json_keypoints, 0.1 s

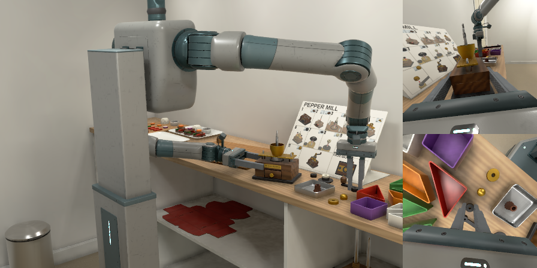R 561 -453 33, 0 0 -100, -41 91 0, 23. L 492 -79 58, 40 -91 -8, -92 -40 0, 100. Base. Camera -842 -1400 607, 59 78 -22, 79 -61 -3
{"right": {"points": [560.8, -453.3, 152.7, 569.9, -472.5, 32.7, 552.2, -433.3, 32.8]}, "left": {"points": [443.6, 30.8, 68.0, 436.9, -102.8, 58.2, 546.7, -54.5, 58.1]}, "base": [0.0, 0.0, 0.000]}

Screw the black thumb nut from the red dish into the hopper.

{"right": {"points": [549.9, -424.2, 203.2, 556.8, -437.0, 83.2, 543.0, -410.4, 83.3]}, "left": {"points": [444.3, 30.0, 68.5, 442.6, -101.5, 58.0, 543.1, -56.9, 57.9]}, "base": [-0.1, 0.0, 0.000]}
